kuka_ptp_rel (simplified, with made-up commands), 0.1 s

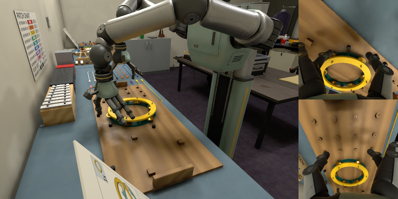R joints 122 35 -121 110 -71 20 -14, 506 -192 937, 0 0 -100, -100 9 0, 100, tips 0 -60 145, 23 100 131, 0 58 147, -23 103 129. L joints 108 1 -129 60 -66 35 -91, 653 77 884, -1 3 -100, 50 -87 -3, 87, tips 0 56 145, 23 -102 129, 0 -48 146, -23 -103 129. Torso joints 661. Base. Camera 769 685 1239, -39 -81 -43, -90 44 0

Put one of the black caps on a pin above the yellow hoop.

R: PTP_REL {A1 0.11, A2 0.00, A3 0.04, A4 -0.02, A5 -0.08, A6 0.13, A7 -0.02}
R: GRIP(100.6)
L: PTP_REL {A1 -0.47, A2 0.12, A3 0.16, A4 -0.05, A5 0.07, A6 -0.47, A7 -0.05}
L: GRIP(69.6)
L: SET_thumb({thumb_x 0.0, thumb_y -2.4, thumb_z 0.0})
L: SET_middle({middle_x 0.0, middle_y 3.6, middle_z 0.1})
SET_torso({t1 -1.1})
